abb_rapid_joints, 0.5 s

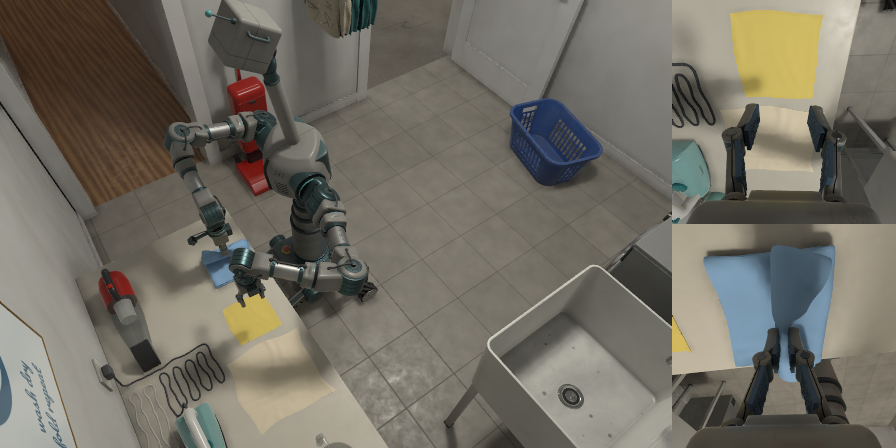R joints 122 0 -106 96 -70 73 -86, 415 105 840, 0 0 -100, -8 -100 0, 8. L joints 133 76 -106 115 103 -100 -53, 426 386 925, 1 0 -100, -100 5 -1, 55. Torso joints 205. Base. Camera 595 1156 2310, -32 -51 -80, -85 53 0
T_ROB_R: MoveAbsJ [121.9,0.2,-106.1,96.2,-69.9,72.6,-85.5], vmax, fine, tool0;
T_ROB_R: g_MoveTo 8.0;
T_ROB_L: MoveAbsJ [133.3,75.5,-106.4,115.0,103.0,-99.7,-53.4], vmax, fine, tool0;
T_ROB_L: g_MoveTo 54.6;
Set_torso [205.1];
Set_base [0.0,0.0,0.0];

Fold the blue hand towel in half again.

T_ROB_R: MoveAbsJ [121.8,0.0,-106.2,96.0,-69.9,72.6,-85.5], vmax, fine, tool0;
T_ROB_R: g_MoveTo 4.0;
T_ROB_L: MoveAbsJ [133.3,75.6,-106.4,115.0,103.0,-99.7,-53.4], vmax, fine, tool0;
Set_base [0.1,0.0,0.0];
